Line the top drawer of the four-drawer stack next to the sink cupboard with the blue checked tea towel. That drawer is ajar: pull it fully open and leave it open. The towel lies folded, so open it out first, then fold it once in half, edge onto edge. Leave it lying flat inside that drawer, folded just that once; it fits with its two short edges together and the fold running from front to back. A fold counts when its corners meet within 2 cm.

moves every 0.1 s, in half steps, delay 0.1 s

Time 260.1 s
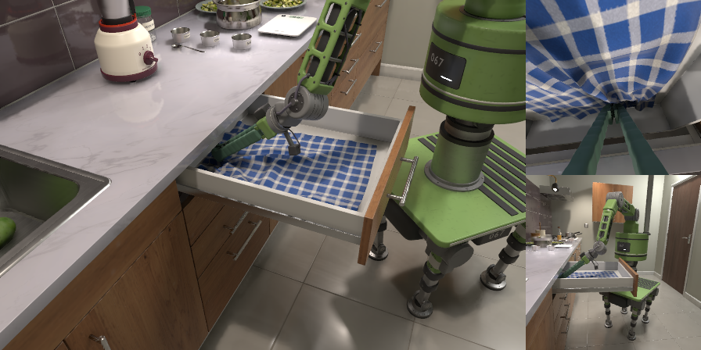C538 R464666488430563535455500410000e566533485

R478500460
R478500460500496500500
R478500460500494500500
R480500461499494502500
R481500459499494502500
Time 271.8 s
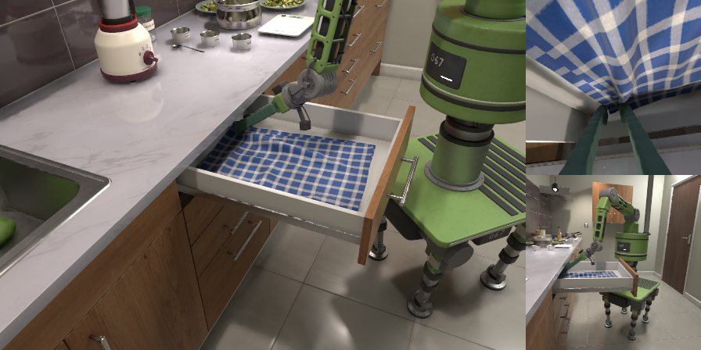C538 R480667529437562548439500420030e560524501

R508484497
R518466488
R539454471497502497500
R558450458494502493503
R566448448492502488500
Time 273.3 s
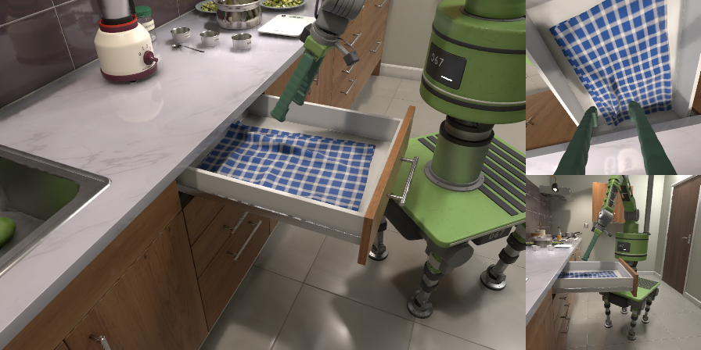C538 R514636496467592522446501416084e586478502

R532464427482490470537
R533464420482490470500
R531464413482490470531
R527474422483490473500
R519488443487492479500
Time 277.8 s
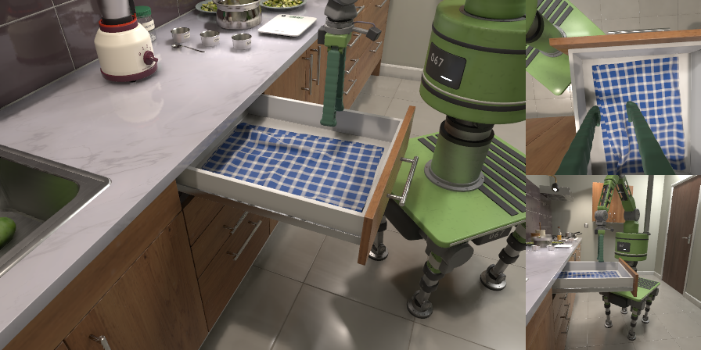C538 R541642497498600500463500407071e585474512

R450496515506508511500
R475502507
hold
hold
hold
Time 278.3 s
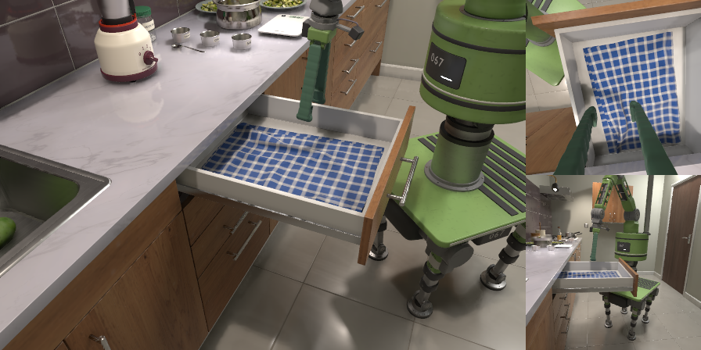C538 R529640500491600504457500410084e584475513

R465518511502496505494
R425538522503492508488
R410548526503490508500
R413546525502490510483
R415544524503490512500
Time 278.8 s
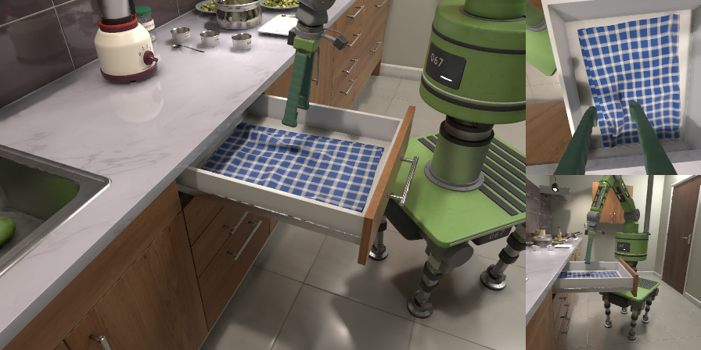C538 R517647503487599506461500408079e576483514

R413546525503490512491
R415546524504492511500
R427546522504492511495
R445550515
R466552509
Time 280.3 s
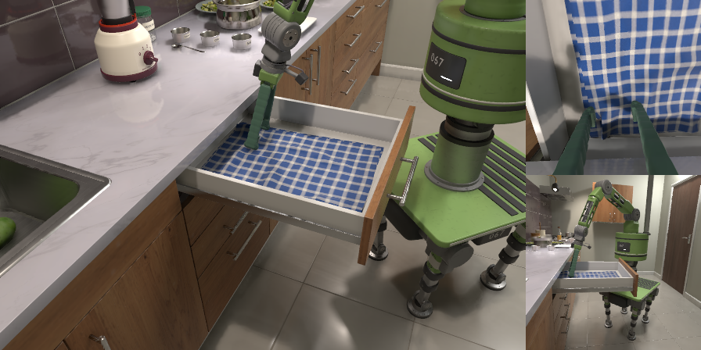C538 R491669515477597507470500405092e560507519

R510474498499500502500
R517448496501502503500
R528440497502506505500
R537448496504512511500
R543452497506514511500
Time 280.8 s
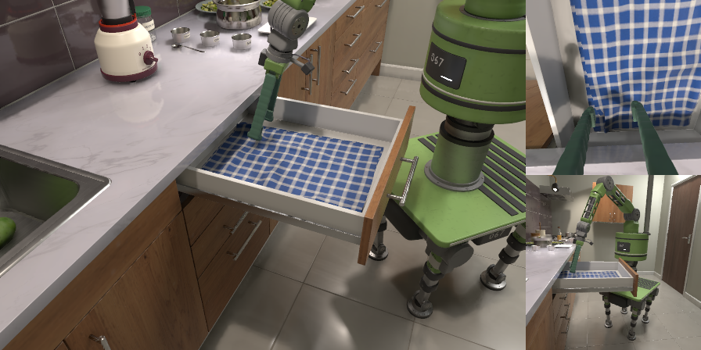C538 R495661514475596508468500405092e565498518

R542460499506514511500
R539472500506514511500
R526486500
R511494500501504503500
hold
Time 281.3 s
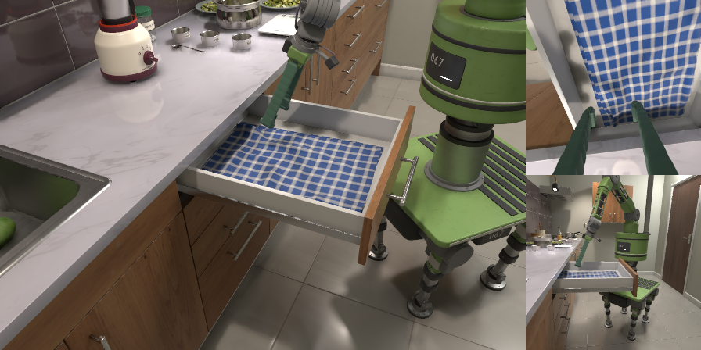C538 R505651514466593516458500409092e573487513

hold
R472514505505498509484
R443528510508496517500
R430538511509496519473
R432540512507496518500
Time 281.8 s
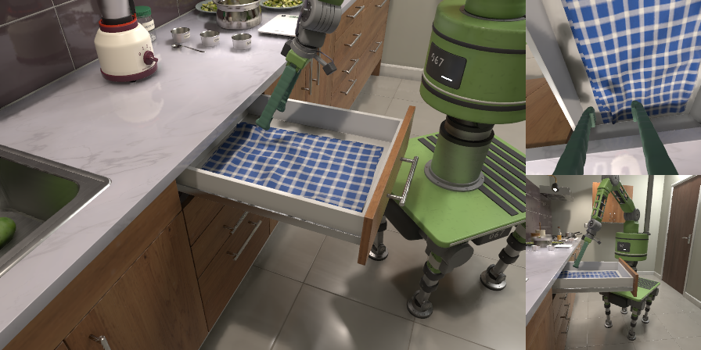C538 R499654515460590518459500409092e570492512

R441542511505498513469
R453546512503498508500
R470542509
R485530504
R495518502499500502505
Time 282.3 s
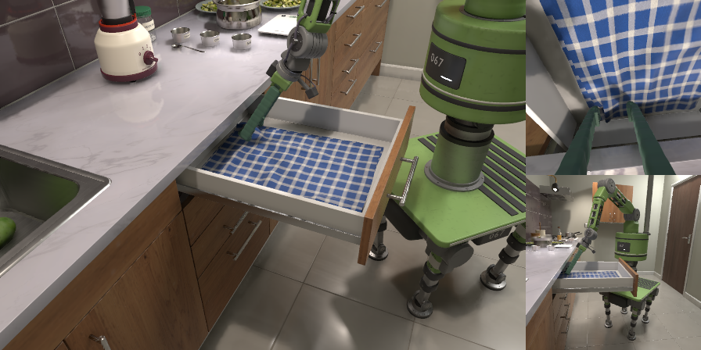C538 R486666518452585521460500408064e562507512

R500510504
R502504510500500500517
R504504511
R504504511500500500525
R504504511
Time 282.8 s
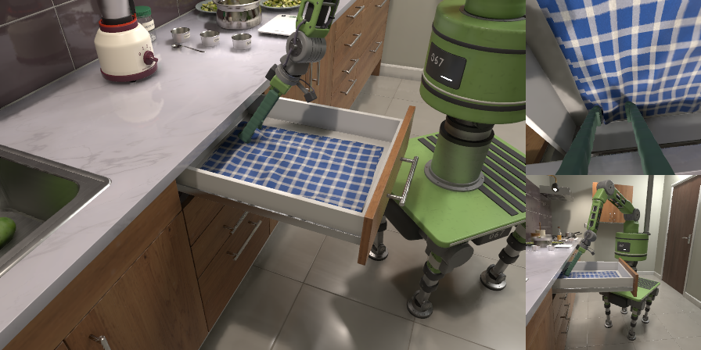C538 R485668520452585521460500408063e561509512

R503504508
R502504505
R506494501
R515476496
R526458490
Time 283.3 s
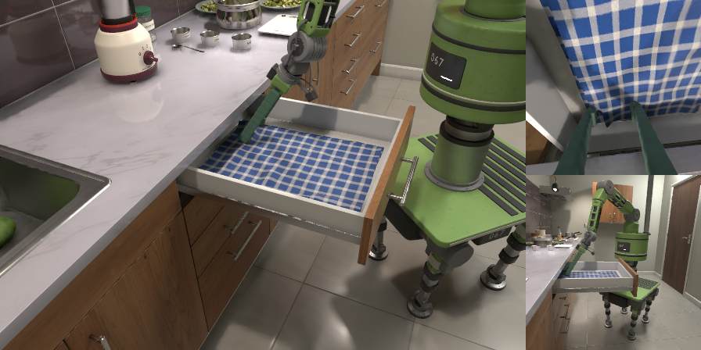C538 R486668521452585521460500408086e561508513

R541448485497502497500
R553446484497504492505
R559444484497504488500
R558454486495504487506
R544476489496504489500
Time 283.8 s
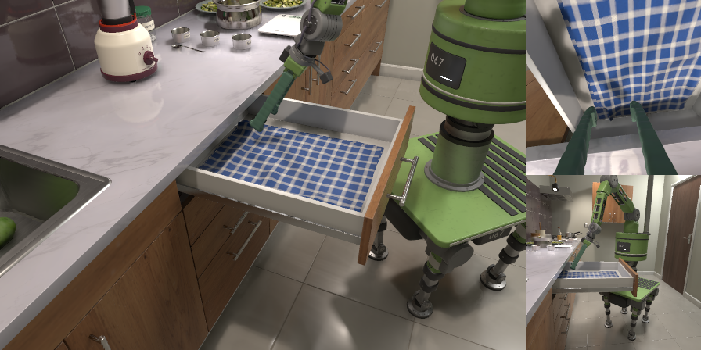C538 R498654517456587520459500409086e570493512

R527494492
R512500497
hold
hold
hold
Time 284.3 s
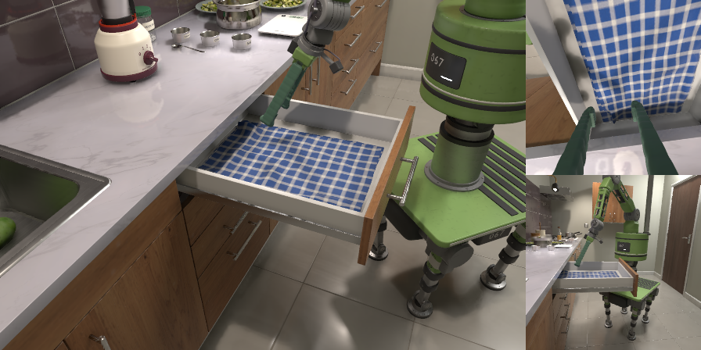C538 R505651516460590519457500410092e573488512

R490506509507506510487
R479510517513514521474
R473512517517516525500
R471512516517516527462
R472510518517516527500
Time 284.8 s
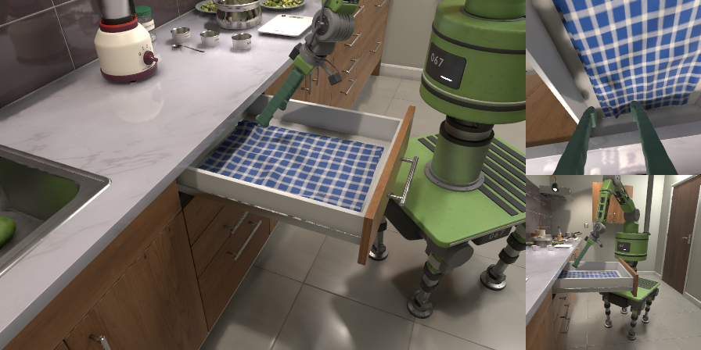C538 R501653519452583529450502413085e571494506

R470512519518516528464
R465516520518516528500
R462522523518514528477
R458526525515510522500
R458528525511506516500
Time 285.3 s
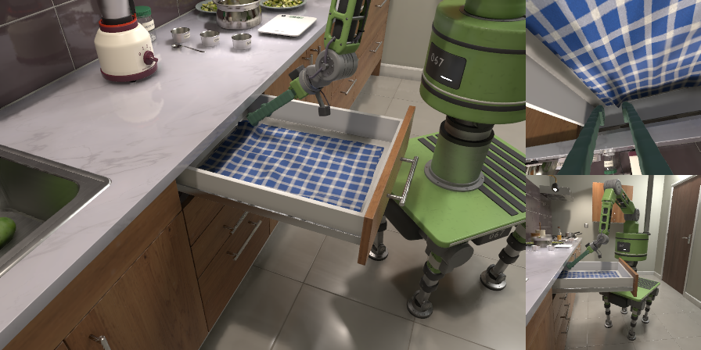C538 R492657524440563549437501422041e566512496

R463526521509502510500
R469524515
R475520511
R483516510499498502500
R491510505
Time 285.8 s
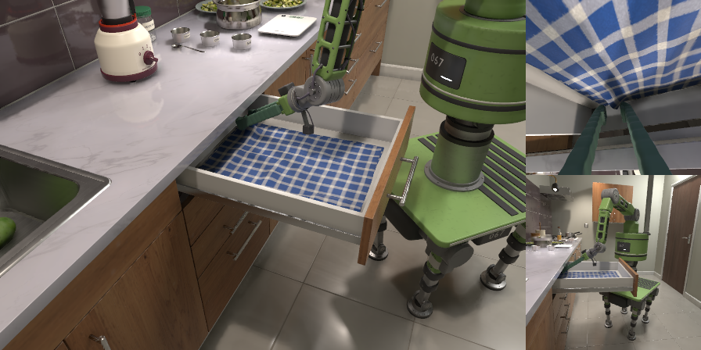C538 R482664529437555555435501424036e561526496

R497504501
hold
R500500500500500500464
R500500500
hold
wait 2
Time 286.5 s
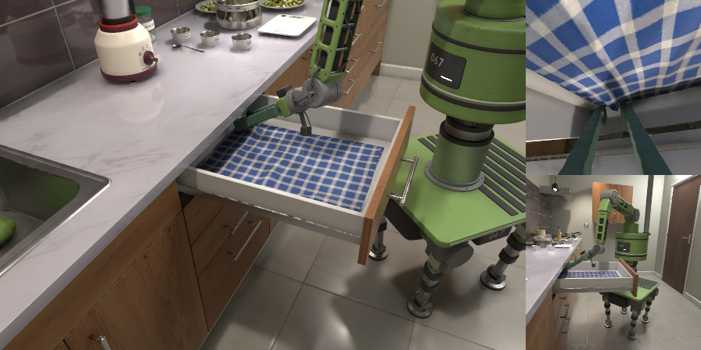C538 R481665530436555554435500424036e561528497

hold
hold
hold
hold
hold
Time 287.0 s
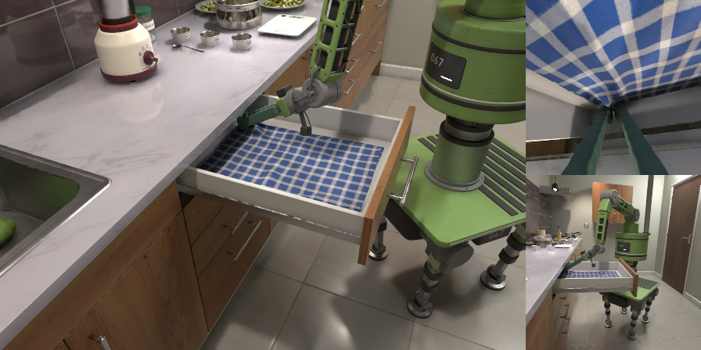C538 R481665530436555554435500424002e561528497

hold
hold
hold
hold
hold
hold
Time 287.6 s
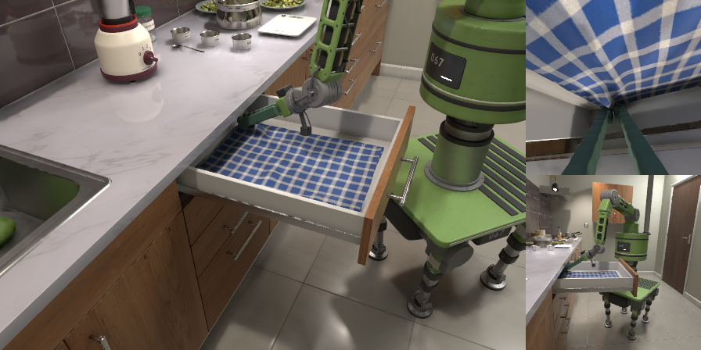C538 R481665530436555554435500424002e561528497

hold
hold
hold
hold
hold
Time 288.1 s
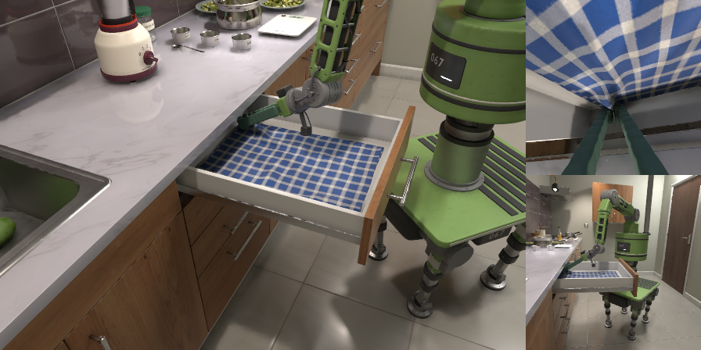C538 R481665530436555554436500423002e561528497

hold
hold
hold
hold
hold
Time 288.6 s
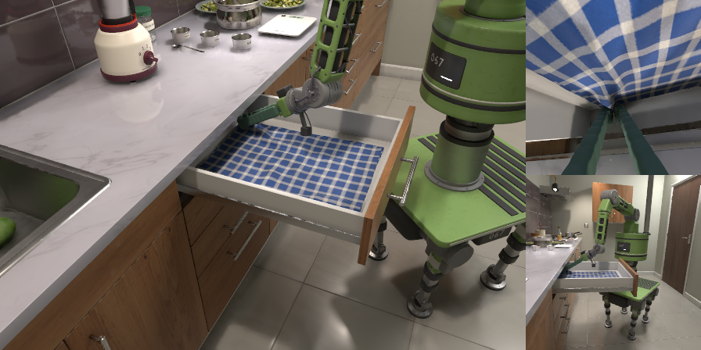C538 R481665530436555554435500424002e561528497

hold
hold
hold
R499500502500500500500
hold
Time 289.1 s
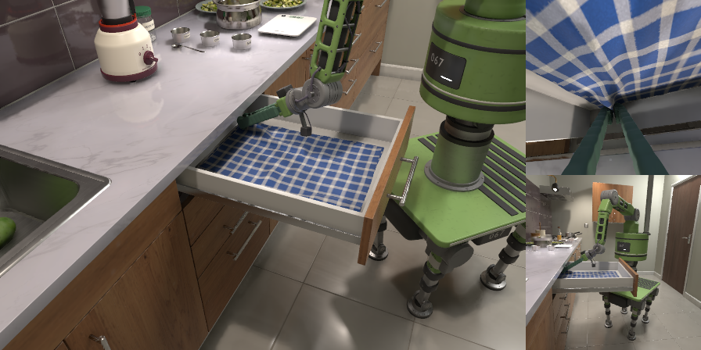C538 R481665530436554554435500424002e561528497

hold
hold
hold
hold
hold
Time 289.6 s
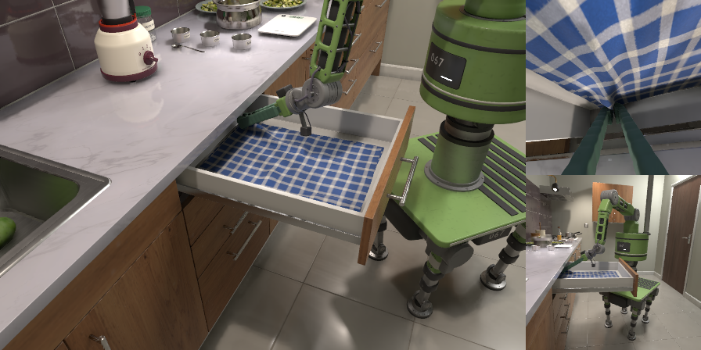C538 R481665530436554554435500424002e561528497

hold
hold
hold
hold
R500494500513500495500
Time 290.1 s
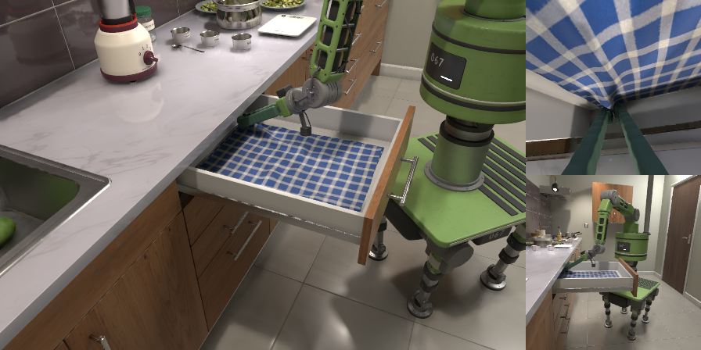C538 R481665530436554554435500424002e561528497

R503488499525500487500
R503486497531500485500
R503486499532500486500
R502486501532500486500
R501488498528500486513
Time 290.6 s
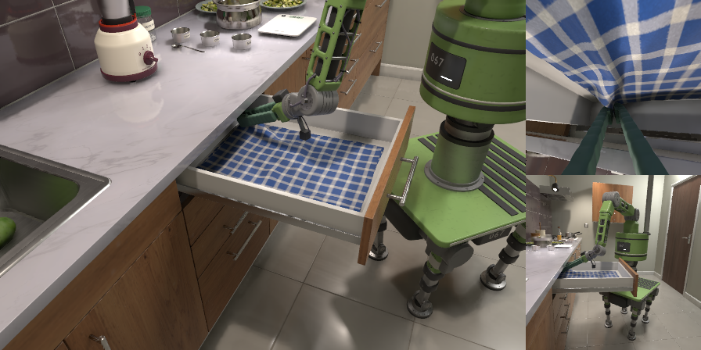C538 R482662530441548565437522426002e562533492

R504494502518500493500
R503496503507500499528
R502500505
R500500504500502500540
R503500503500502500539
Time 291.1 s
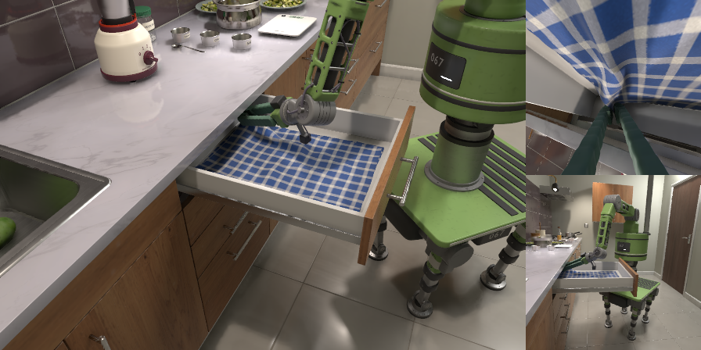C538 R482660530444542571439536430005e563537490

R504498500
R515488485
R527480468498500499520
R538474458491498496500
R541472461484496493510
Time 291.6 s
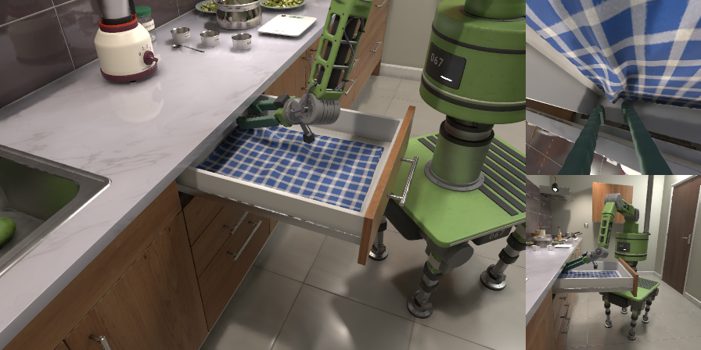C538 R486658527444543571438536430048e565534487

R540476469476496490500
R536482478469496486511
R531484483468496484500
R531484485468496484511
R533484484467496486500
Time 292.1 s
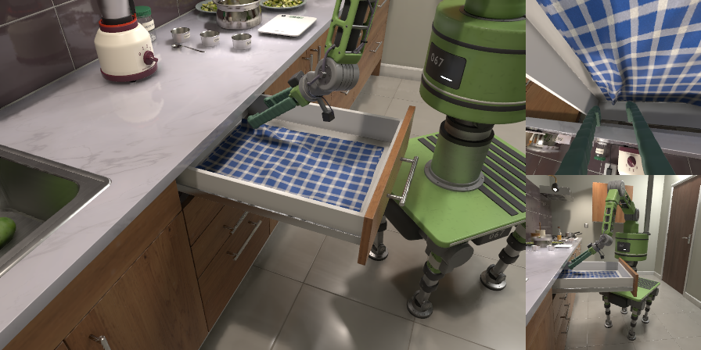C538 R496652519446563556445524420065e570510490

R533484484467496486512
R533484484468496484500
R531486483470494485507
R525494487474496489500
R519504491480498491500
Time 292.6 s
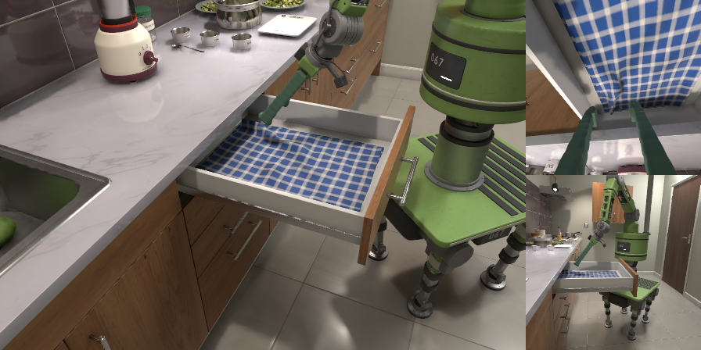C538 R505648514453582532451506413084e575490502

R509506495
hold
R500500500498500499500
hold
hold
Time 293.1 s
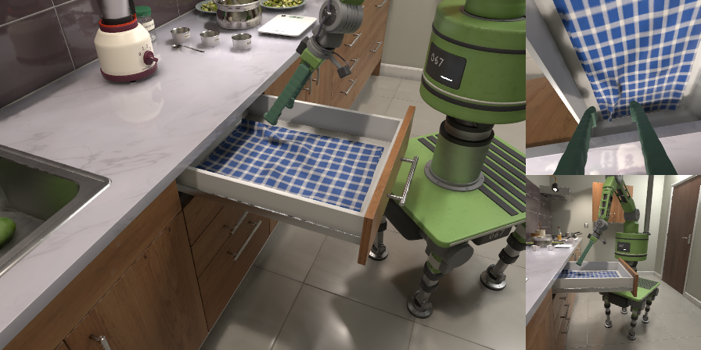C538 R507648513456586524452500412084e576487507

R482514521507506510484
R463528539515510520467
R455534543517512525500
R456530542517512527460
R455530543515512526460
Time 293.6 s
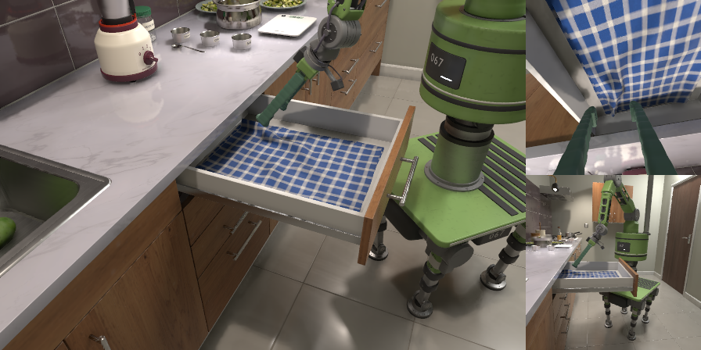C538 R501653520448579533447501415084e571496504

R451534542514512523460
R452536536511508516464
R456532526
R463530519
R472528514
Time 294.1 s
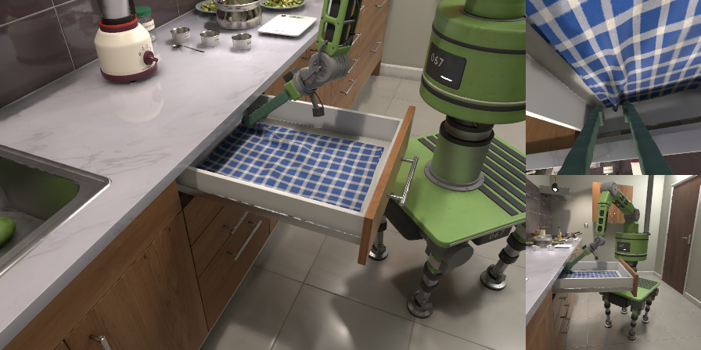C538 R488662530441566545440501420043e562514502

R482524507
R489518504499500502510
R492510499
R494504493500498500521
R493502490500498500500
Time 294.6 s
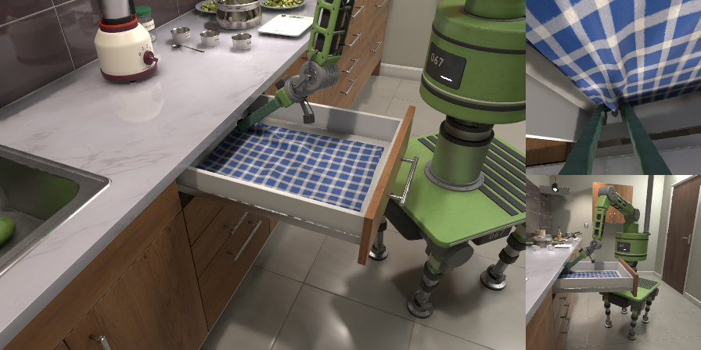C538 R483667532440566545440500420034e560521504

R493502490500500500529
R493504490
R491504490500500500525
R491502490
R491502490500500500517
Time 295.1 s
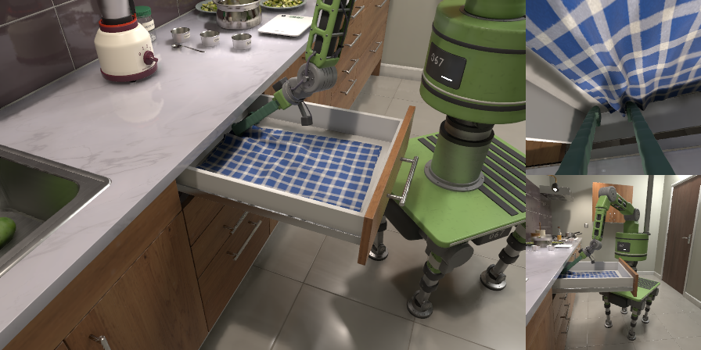C538 R481667529440566545440500420069e560522503

R491502490
R491502490
R494502493
R499500497
R506486496
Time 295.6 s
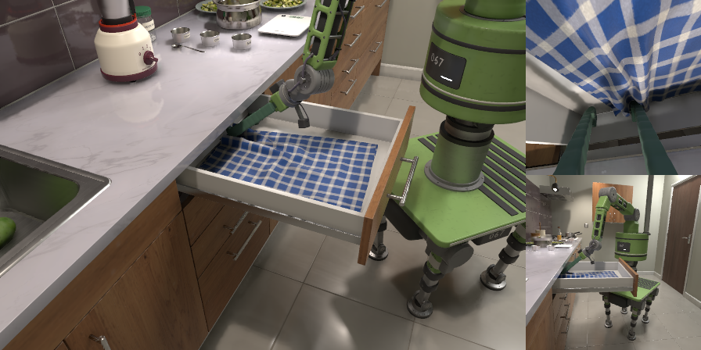C538 R479668527440566545440499420086e560523502

R517470492
R533460484
R547460477499498497508
R555456465496496489500
R556452457490492483518
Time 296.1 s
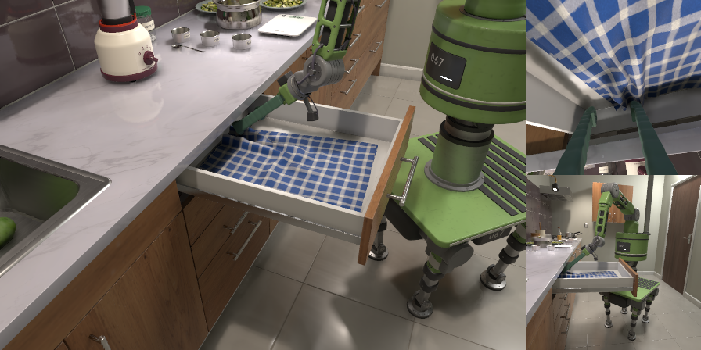C538 R486660523439566544441499419086e564514499

R551452453484488476500
R545458452482488470523
R536472459485490474500
R527488468488492482500
R514498482492494488500
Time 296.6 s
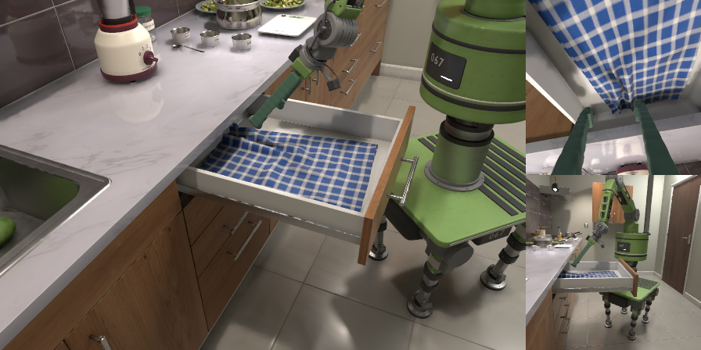C538 R499649511450582530449500414109e574492502

hold
R500500500
hold
R495502502501502503497
R468520503507502514500
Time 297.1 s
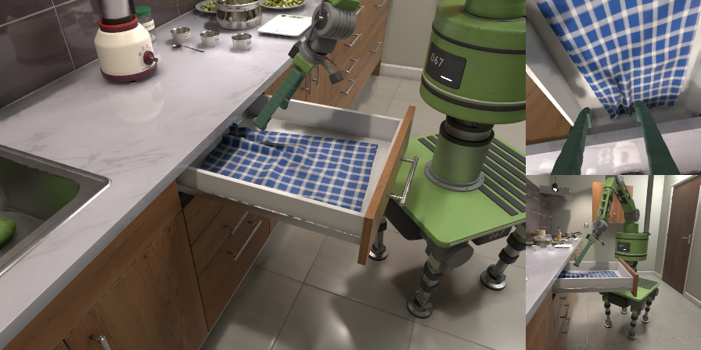C538 R501648509454585526451500413110e575490504

R437538503513504525493
R425546502517504531500
R424544504515504531496
R432542510511502525500
R441540516507500514500
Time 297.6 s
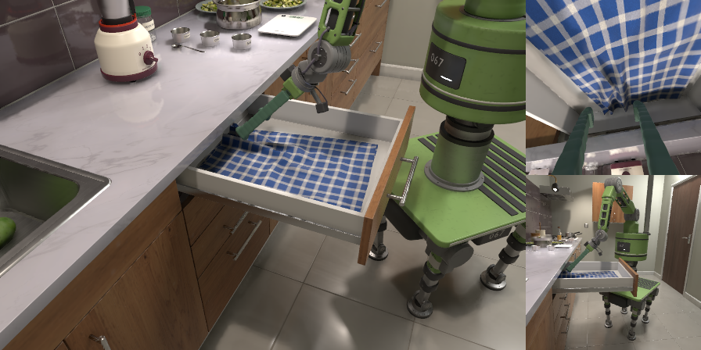C538 R486657510440571536448499415101e567509496

R451536518503500508500
R462530516
R475526511
R489522506499498502509
R499512508
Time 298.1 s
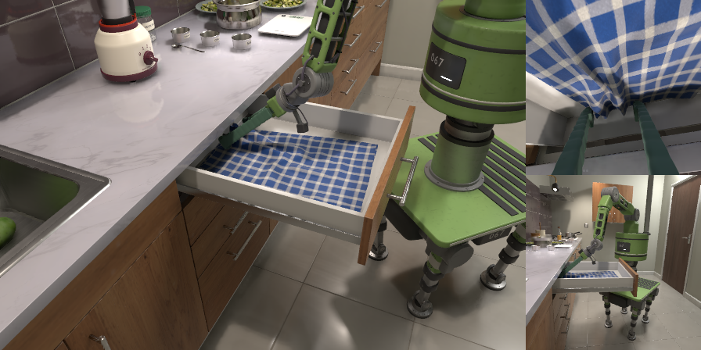C538 R474667514436566539447499415101e562523497

R506504511500498500518
R507506514
R510506513500500500523
R510504513
R510504513498500499516
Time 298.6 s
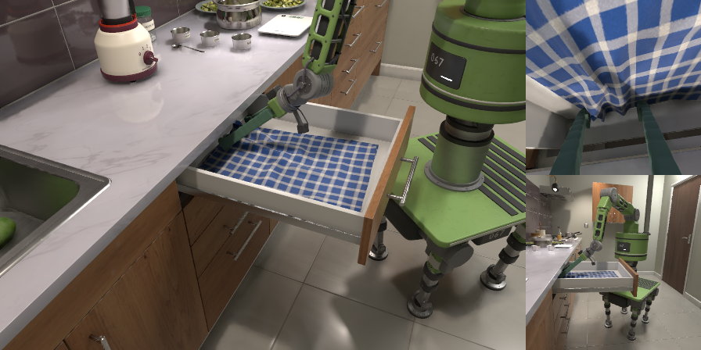C538 R475668517435565539448499415122e561524499

R510504513
R508504512
R505504509
R502502505
R506492501
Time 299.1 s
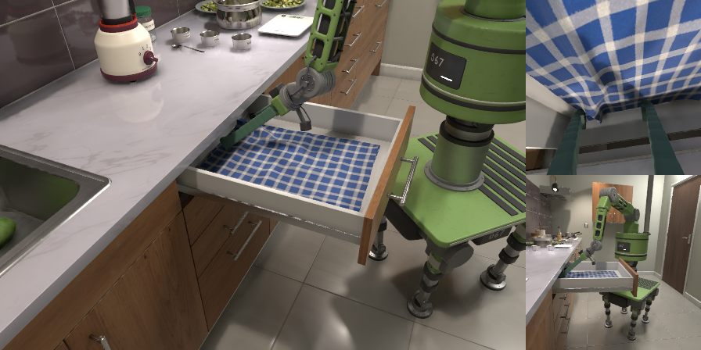C538 R477669520435566538448499414138e560523500

R510480498
R514474493
R517478490
R520482489
R520482489
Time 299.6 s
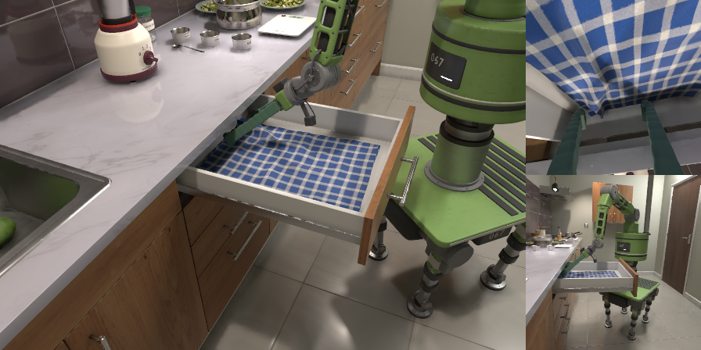C538 R480664519435566538448499414138e562518499

R522482490
R520484489
R511490494
hold
R500500500
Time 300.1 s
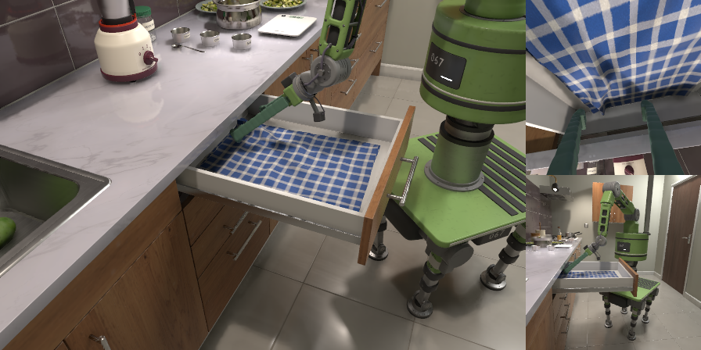C538 R485660516435566538448499414138e565513497

hold
R500500500502500501485
R499502508500502500500
R500504515500504500471
R501504518
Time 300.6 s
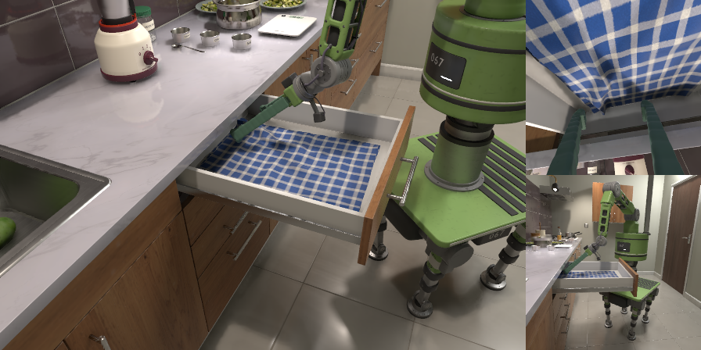C538 R485660517435566539448499415138e565514497

R501504518498502499460
R501504518498502499465
R500504520500504500460
R501506518500504500468
R501504518500502500463
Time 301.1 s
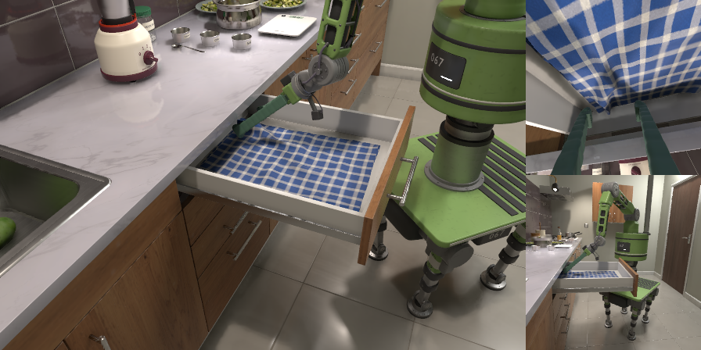C538 R485661522437566540445498416104e563514500

R500504520498502499500
R499504517498504499466
R499504517
R499506517500502500482
R493512516500502500500
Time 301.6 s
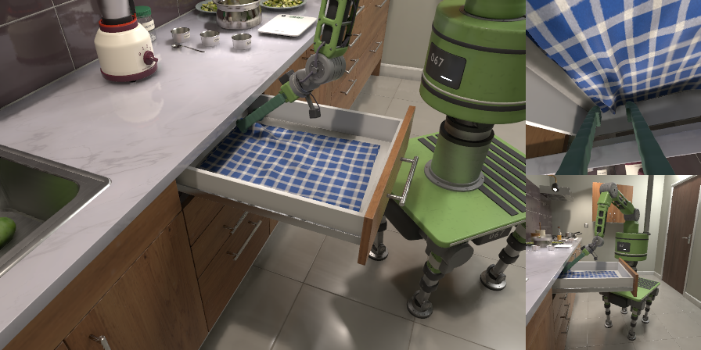C538 R485663527438567541443498418059e562515503

R488518512
R488522508
R491522505500500500508
R494514499
R494504493500500500516
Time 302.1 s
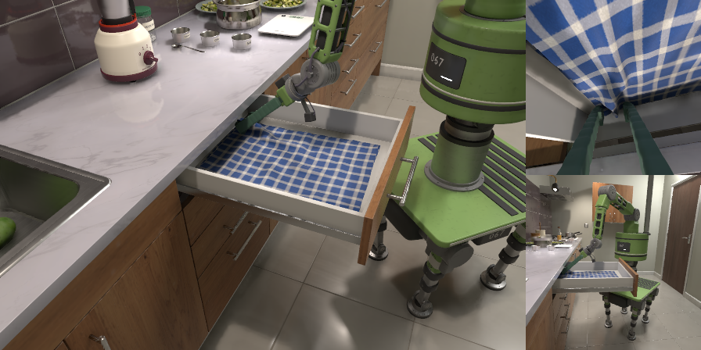C538 R483667530439567542442498418050e560520504

R493504490
R493504490500500500524
R494504493
R496504494
R497504497
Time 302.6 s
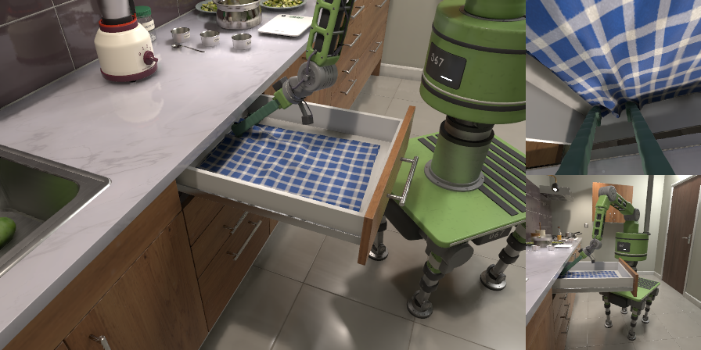C538 R481667528439567543442499419068e560521503

hold
hold
hold
hold
R497504497498500499507
R494504493498500499515
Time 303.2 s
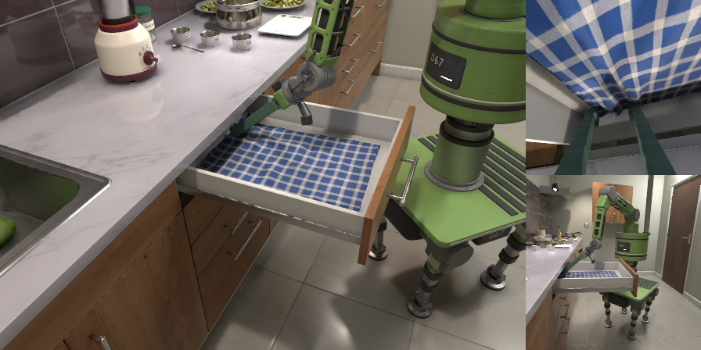C538 R481668527439567543442499419075e560521503

R494504493
R494506493499498502523
R492506492
R494506493500500500500
hold
